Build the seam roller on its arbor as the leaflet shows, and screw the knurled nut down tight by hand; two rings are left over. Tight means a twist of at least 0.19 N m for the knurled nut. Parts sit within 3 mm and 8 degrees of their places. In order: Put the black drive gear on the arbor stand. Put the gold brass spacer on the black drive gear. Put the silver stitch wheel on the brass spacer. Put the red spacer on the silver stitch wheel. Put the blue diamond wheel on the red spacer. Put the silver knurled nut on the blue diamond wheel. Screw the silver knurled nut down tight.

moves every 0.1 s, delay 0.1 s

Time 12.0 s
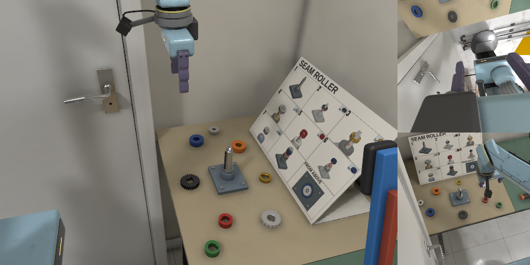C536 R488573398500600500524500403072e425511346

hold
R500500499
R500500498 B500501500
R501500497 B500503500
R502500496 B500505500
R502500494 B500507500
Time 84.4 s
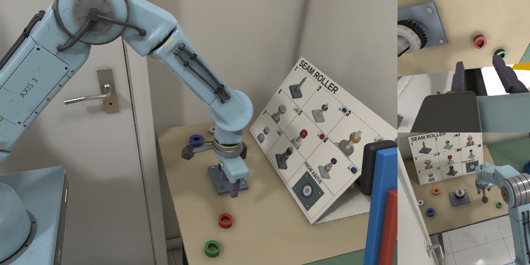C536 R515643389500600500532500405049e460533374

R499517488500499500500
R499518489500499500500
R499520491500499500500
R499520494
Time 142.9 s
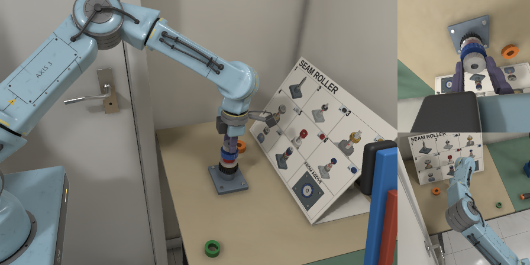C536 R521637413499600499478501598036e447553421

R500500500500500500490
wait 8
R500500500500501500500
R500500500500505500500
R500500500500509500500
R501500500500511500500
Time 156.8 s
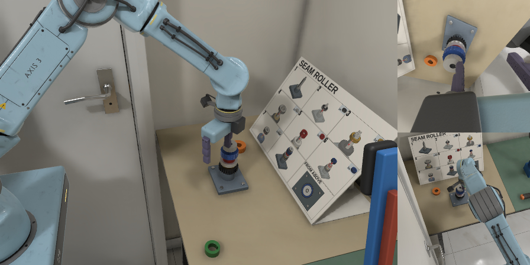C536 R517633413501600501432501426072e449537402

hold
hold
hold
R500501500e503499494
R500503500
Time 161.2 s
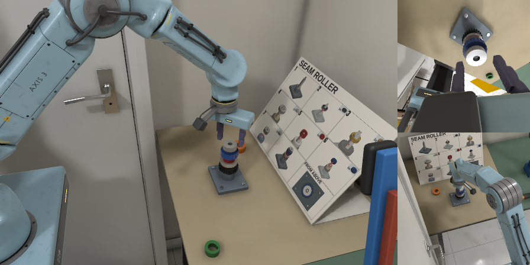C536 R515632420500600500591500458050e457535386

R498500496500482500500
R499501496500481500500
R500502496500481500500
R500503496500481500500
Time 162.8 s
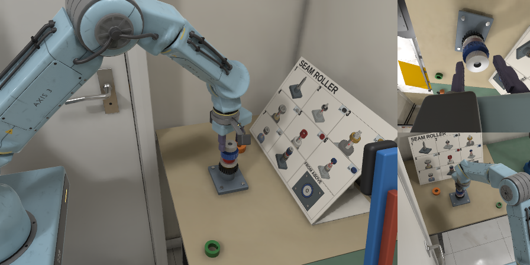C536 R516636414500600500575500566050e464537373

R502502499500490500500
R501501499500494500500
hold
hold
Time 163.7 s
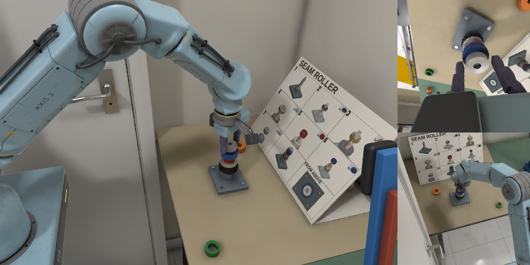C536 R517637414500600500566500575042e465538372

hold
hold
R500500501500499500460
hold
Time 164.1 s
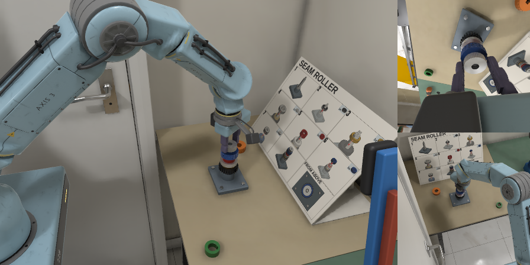C536 R517637414500600500566500575038e465539372

R500500500
hold
hold
hold
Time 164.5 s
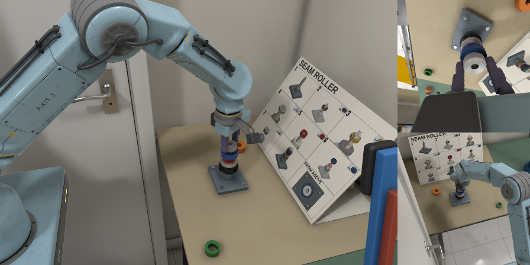C536 R517637414500600500565500576037e465539372

R500500501500505500500
R499499501500511500500
R499499502500515500500
R499499503500518500500
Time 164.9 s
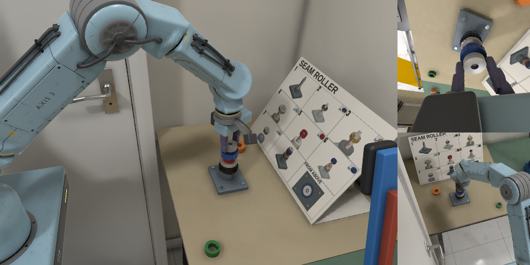C536 R517637414500600500573500568037e465538373

R499499503500519500500
R499499503500519500500
R499499503500519500500
R499500503500520500500
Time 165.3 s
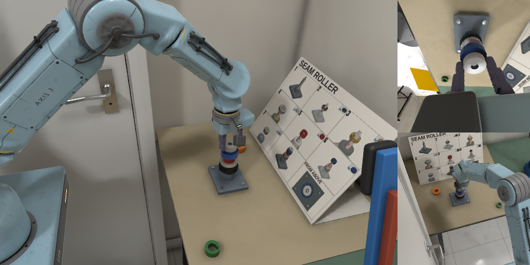C536 R516637416500600500591500541037e463538377

R499500503500520500500
R499500503500519500500
R500500503500519500500
R500500504500519500500
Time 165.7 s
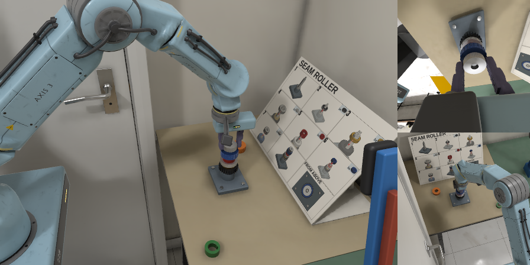C536 R516637417500600500599500513037e462537380

R500500504500519500500
R500500504500519500500
R501500503500519500500
R501500503500520500500
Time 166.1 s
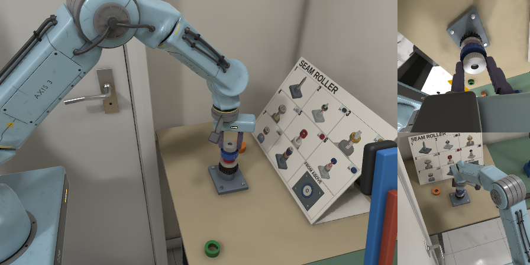C536 R516637418500600500599500483037e460537383

R501500503500519500500
R501500503500519500500e495501511
R501500503500519500500
R502500503500519500500
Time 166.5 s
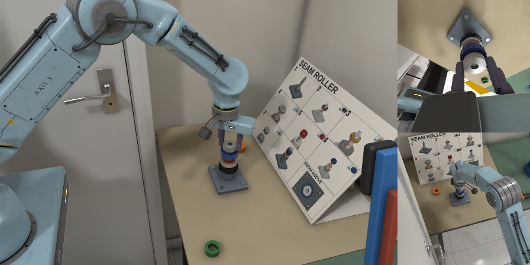C536 R516637420500600500589500455037e459538388

R502500503500519500500
R502500503500519500500
R502500502500519500500
R502500502500519500500
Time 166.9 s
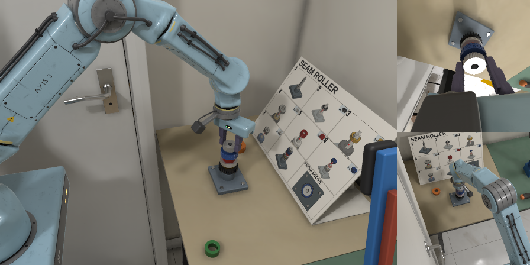C536 R517637421500600500572500431037e458539391

R503500502500519500500
R503500502500519500500
R503500501500519500500
R503499501500519500500
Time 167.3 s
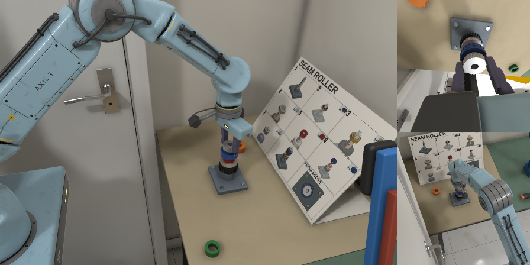C536 R518637422500600500549500413037e457540394

R503499501500519500500
R503499501500519500500
R504499501500520500500
R504499501500519500500
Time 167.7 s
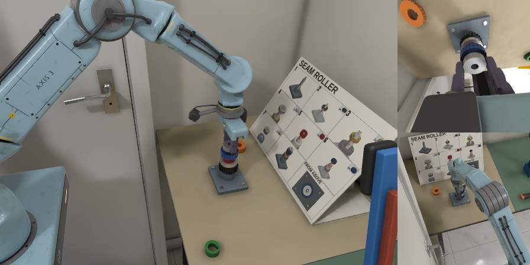C536 R519637422500600500521500402037e456541397

R504499501500519500500
R504500501500519500500
R504500501500519499500
R504500501500519499500
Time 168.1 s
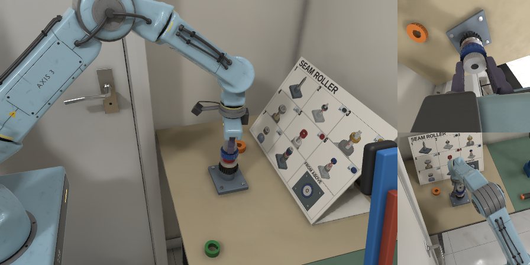C536 R521637422500600500495500400037e456542399

R504500500500519500500
R504500500500519500500
R504500500500519500500
R504500499500519500500
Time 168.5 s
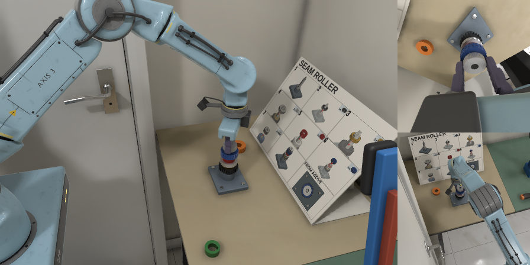C536 R522637422500600500462500407037e455544402

R504500499500519500500
R504500498500519499500
R504500498500519499500
R503500498500519500500
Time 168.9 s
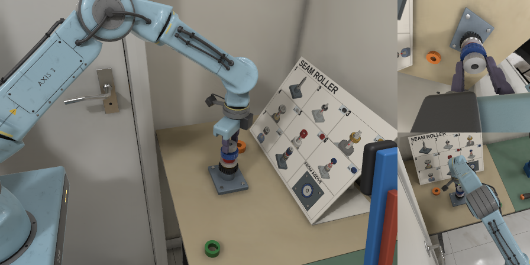C536 R523637421500600500437500423037e455545404

R503499498500518500500
R503499498500519500500
R503499498500519500500
R503499498500519500500
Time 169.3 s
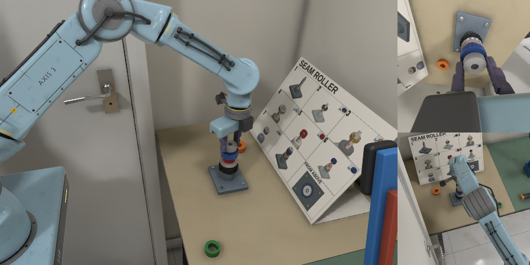C536 R524637420500600500417500444037e454547407

R502499497500519500500
R502499497500519500500
R502499497500519500500
R502499496500519500500
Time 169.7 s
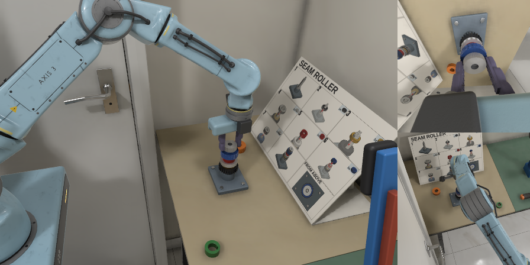C536 R525637419500600500405500470037e454548409

R502499496499520500500
R501499497499519500500
R501499496500519500500
R501499496500519500500
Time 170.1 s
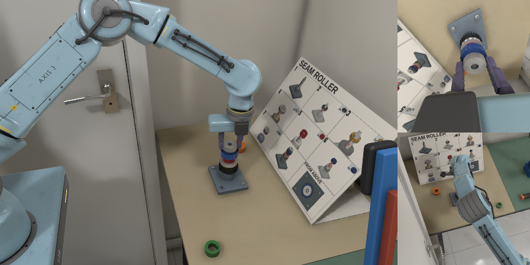C536 R525637418500600500400500500037e453549411

R500499496500519500500
R500498497500519500500
R500498497500516500500
R500498497500512500500
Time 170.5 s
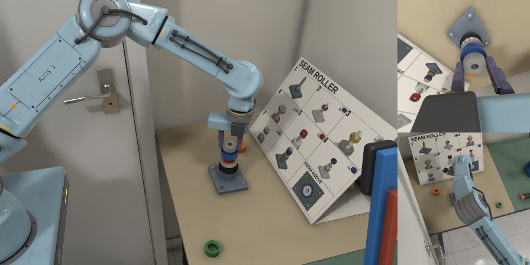C536 R525637416500600500404500527037e452550413

R500498498500507500500
hold
hold
R501498499500500500515
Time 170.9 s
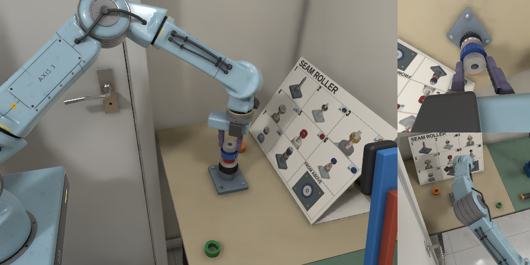C536 R525637416500600500406500533037e451551414

R501498499500500500511
R500499499
hold
hold
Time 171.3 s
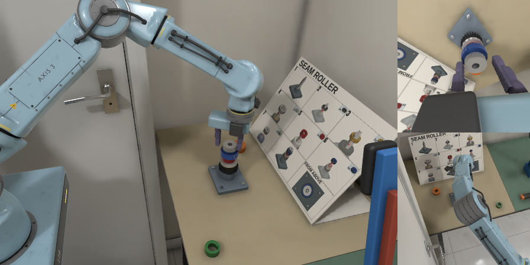C536 R525637416500600500406500533048e451550413

R501501500
R503501500500499500500
R503501501500495500500
R503500501500491500500
R502500503500485500500
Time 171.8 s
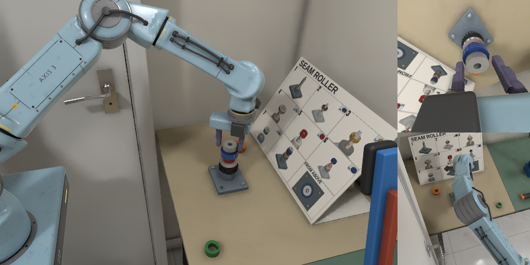C536 R526637416500600500405500530048e452551413

R501500504500480500500e502499498
R500500505500475500500
R500500506500471500500
R499500506500469500500
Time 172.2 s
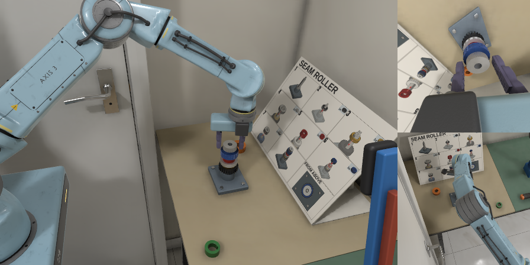C536 R526637418500600500400500495048e454550411

R498499507500469500500
R498499507500469500500
R497499506500469500500
R496500506500468500500
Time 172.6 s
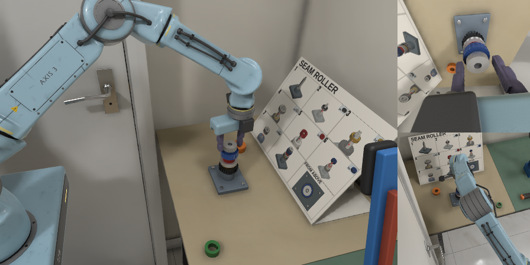C536 R526637421500600500414500450048e455547407

R496500505500468500500
R496500504500469500500
R495499503500470500500
R494500503500469500500
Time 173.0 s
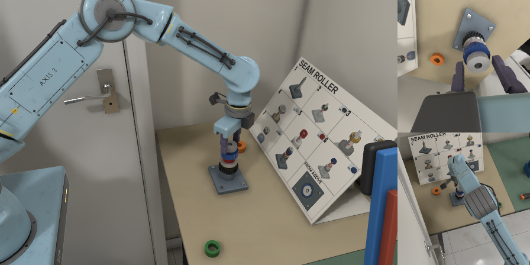C536 R524637423500600500447500415048e455545403

R494500502500469500500
R494500502500469500500
R493500501500469500500
R493500500500469500500
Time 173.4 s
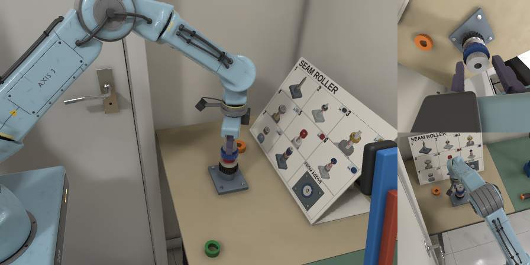C536 R521637424500600500493500400048e456542399

R493500499500469500500
R493500498500469500500
R494500498500469500500
R494500497500469500500
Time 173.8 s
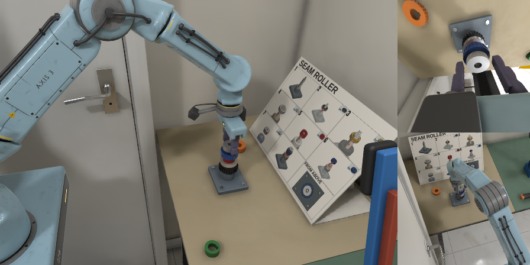C536 R518637423500600500539500408048e457540395

R494500496500469500500
R495500496500469500500
R497501495500469500500
R497501494500469500500
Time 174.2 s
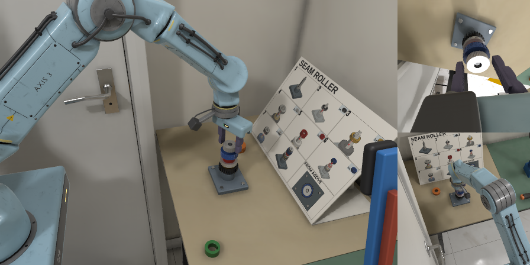C536 R516637422500600500577500437048e458538389

R497500494500469500500
R497499494500468500500
R498499493500468500500
R499499493500469500500
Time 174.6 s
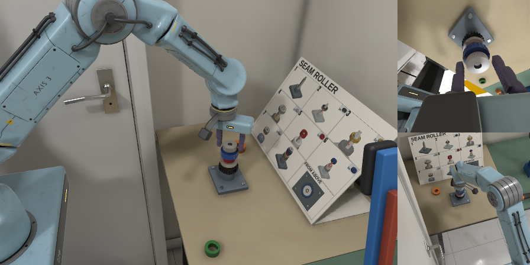C536 R514637419500600500598500480048e460536383

R500499493500469500500
R501500493500469500500
R502500493500469500500
R502501494500469500500
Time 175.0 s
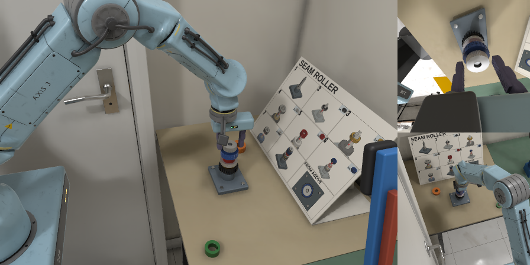C536 R515637416500600500596500527048e462536377

R503500495500470500500
R503500496500474500500
R503500497500478500500
R502501498500483500500
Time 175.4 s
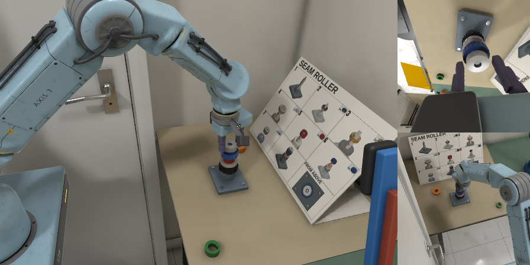C536 R516637414500600500576500565048e464537373

R501500499501489501500
R500500500500495501500
R500500500500498500500
R500500500
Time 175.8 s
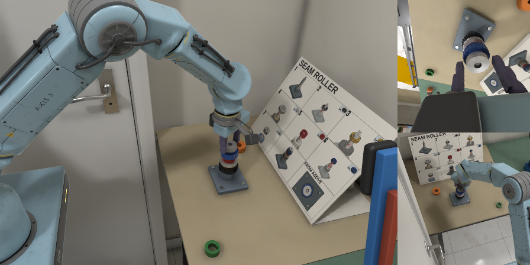C536 R516637413500600500566500575048e465538372

hold
R500500500500501500495
R501500501
R502500501500500500493
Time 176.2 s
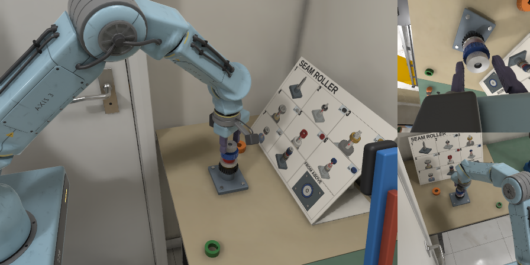C536 R516637413500600500566500576047e465538371

R503501501
R503501501
hold
hold
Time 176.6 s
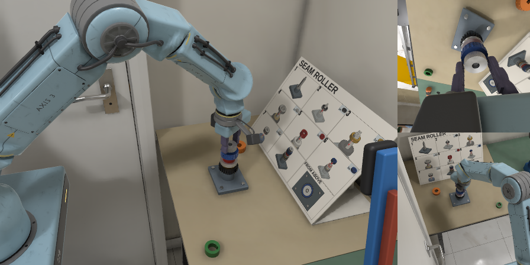C536 R517637414500600500566500576040e466539372

R500500500500500500460
hold
hold
hold
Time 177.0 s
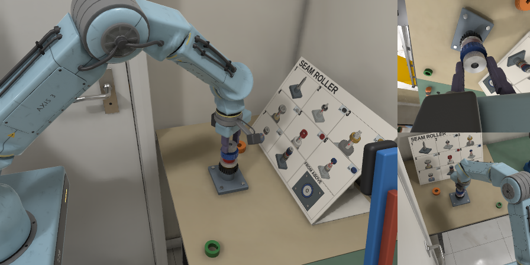C536 R518637414500600500566500576037e466539372

hold
hold
R499500500500505500500
R498500501500510500500
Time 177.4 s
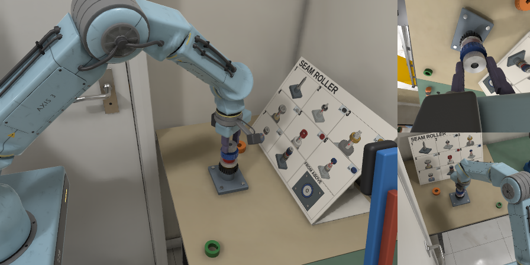C536 R517637414500600500566500575037e466539372

R497500502500515500500
R497500502500518500500
R498500502500519500500e494497510
R499500502500519500500
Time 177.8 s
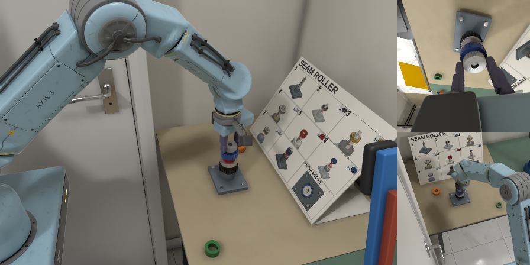C536 R517637415500600500584500554037e464538375

R499500503500520500500
R499500504500520500500
R499500504500519500500
R499500503500519500500
